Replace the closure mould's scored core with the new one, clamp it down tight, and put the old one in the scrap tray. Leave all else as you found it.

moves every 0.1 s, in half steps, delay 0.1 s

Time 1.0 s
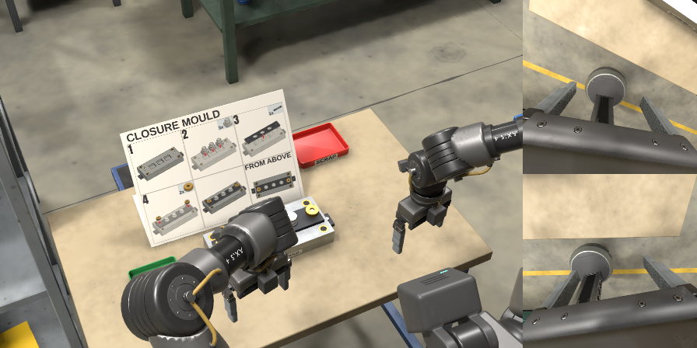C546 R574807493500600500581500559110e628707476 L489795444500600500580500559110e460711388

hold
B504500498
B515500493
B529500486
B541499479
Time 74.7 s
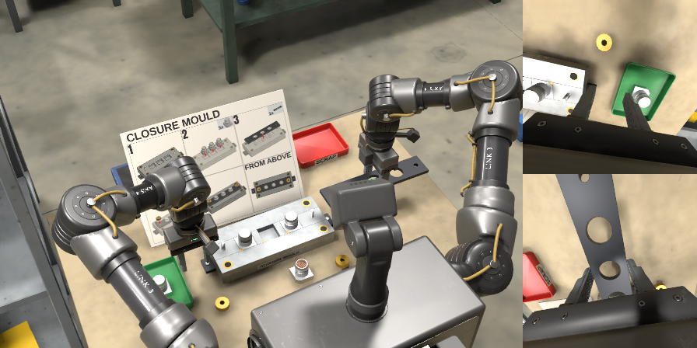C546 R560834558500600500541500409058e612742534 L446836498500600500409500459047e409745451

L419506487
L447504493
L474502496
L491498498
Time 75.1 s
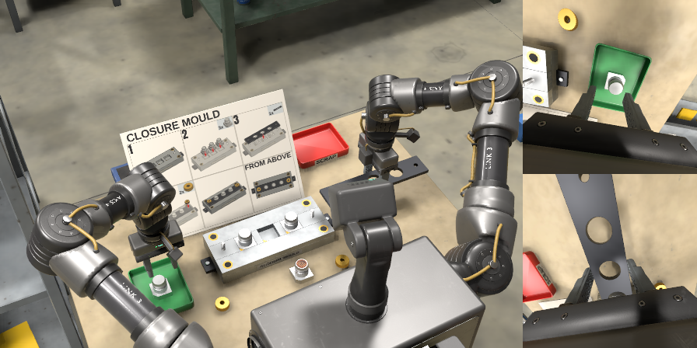C546 R560834558500600500541500409058e612742534 L430838496500600500409500459047e403746445

L500498498
hold
hold
hold
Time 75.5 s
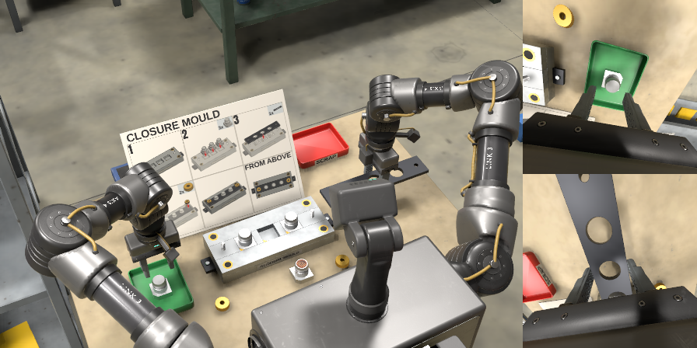C546 R560834558500600500541500409058e612742534 L430838496500600500409500459047e403746445

hold
L501498496
hold
hold
hold
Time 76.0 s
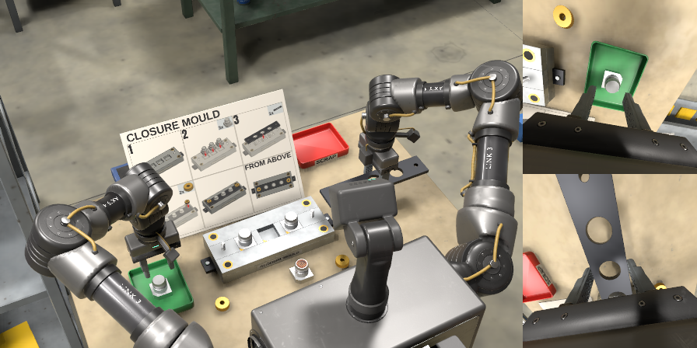C546 R560834558500600500541500409058e612742534 L430838495500600500409500459047e403746445

L498510499
L495524497
L493542496
L493554496
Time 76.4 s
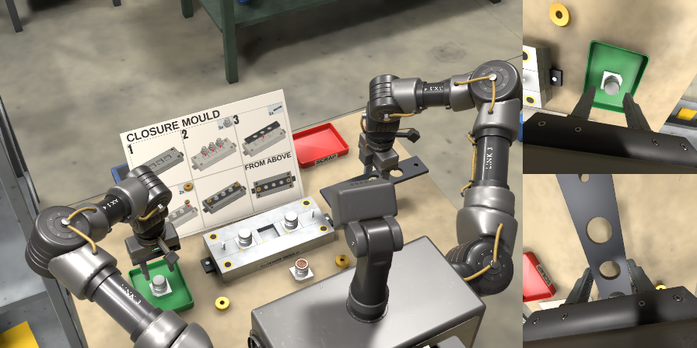C546 R560834558500600500541500409058e612742534 L430842495500600500409500459047e402749445

L495554495
L497546497
L498530499
L500516500
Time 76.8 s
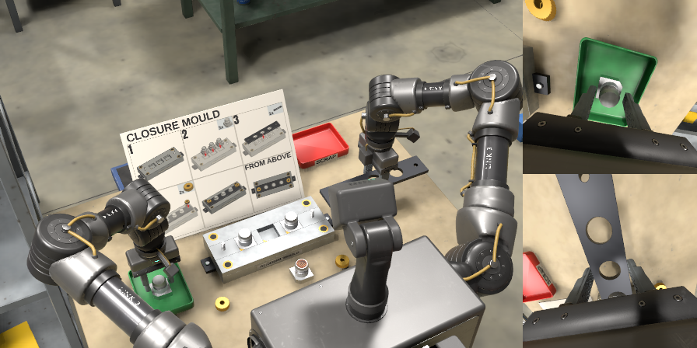C546 R560834558500600500541500409058e612742534 L429852495500600500409500459047e401756447

L500506498
hold
hold
L501498498500500500460
L501498498500500500460
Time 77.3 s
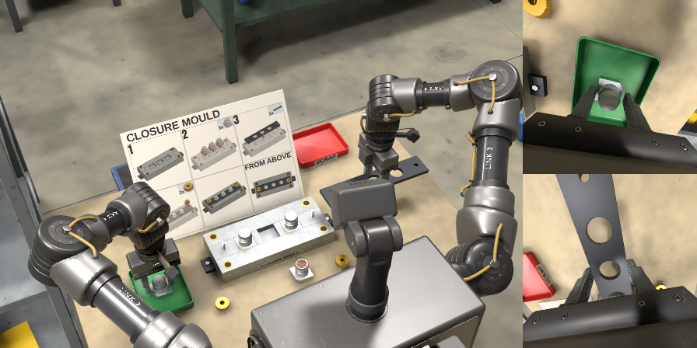C546 R560834558500600500541500409058e612742534 L429853495500600500409500459047e401757447

L500498498500500500460
L500498498500500500461
hold
hold
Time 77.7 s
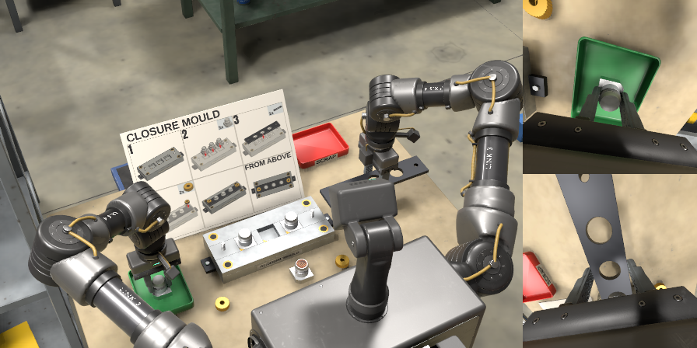C546 R560834558500600500541500409058e612742534 L429853495500600500409500459033e401757447

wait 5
L500486498
L500470498
L502444501e506458492
L507424502e512448491
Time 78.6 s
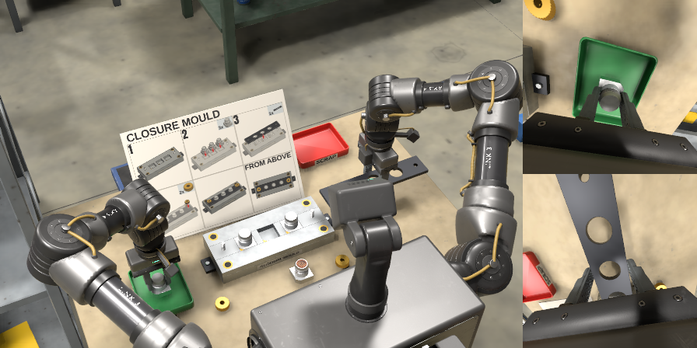C546 R560834559500600500541500409058e612741534 L429848495500600500409500459033e402753446

L525422508e521450501
L544434520e531460519
L568450535e549470541
L585464545e561478555
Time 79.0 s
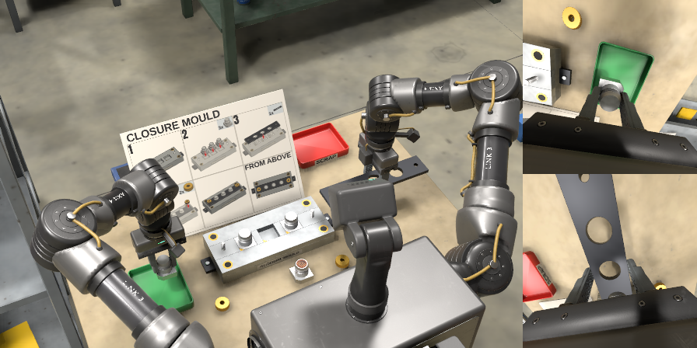C546 R560834558500600500541500409058e612741534 L439834501500600500409500459033e408744450

L595470551e571482561
L597470550e574484558
L596476548e577490555
L594482547e581494554
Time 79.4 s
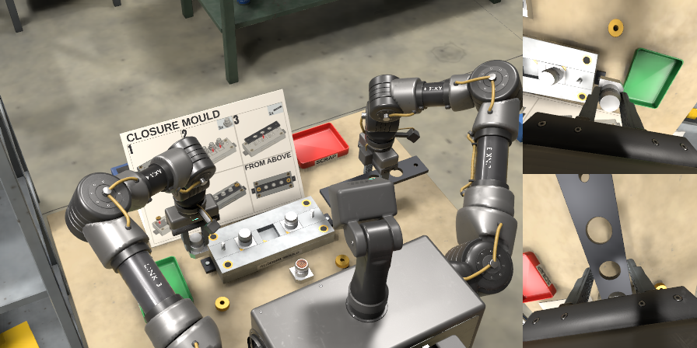C546 R560834558500600500541500409058e612742534 L459829512500600500409500459033e423741462

L594490549e585500553
L595496551500498500500e591506550
L597498550e596506546
L596498548e600502539
